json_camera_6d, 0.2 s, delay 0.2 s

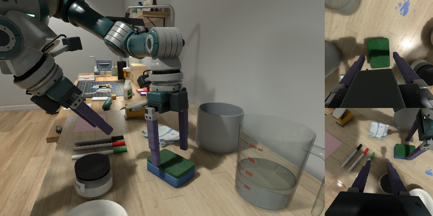R -136 37 441, 43 59 68, 73 23 -65, 45. L 19 96 449, 6 97 23, -70 21 -68, 80. Camera 286, 2 -95 -31
{"right": {"position": [-0.136, 0.037, 0.441], "rotation": [0.539, -0.773, 0.334, 0.726, 0.226, -0.649], "gripper": 0.045}, "left": {"position": [0.019, 0.096, 0.449], "rotation": [0.712, 0.119, -0.692, -0.700, 0.209, -0.683], "gripper": 0.080}}

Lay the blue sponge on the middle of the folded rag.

{"right": {"position": [-0.136, 0.037, 0.441], "rotation": [0.539, -0.774, 0.334, 0.726, 0.226, -0.649], "gripper": 0.045}, "left": {"position": [0.018, 0.125, 0.459], "rotation": [0.711, 0.117, -0.693, -0.700, 0.210, -0.683], "gripper": 0.080}}
